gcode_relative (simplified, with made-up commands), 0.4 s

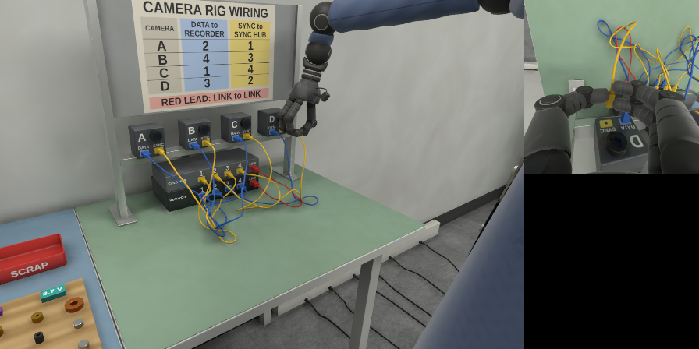R 917 -327 995, 3 27 -96, -11 96 26, 3, tips 0 -15 159, 15 10 159, -15 12 160. Base. Camera 63 336 1296, 78 -50 -38, -53 -85 2

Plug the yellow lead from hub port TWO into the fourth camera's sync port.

G91 G1 X15.1 Y0.4 Z3.1 A0.0 B1.8 C0.9 S0.0
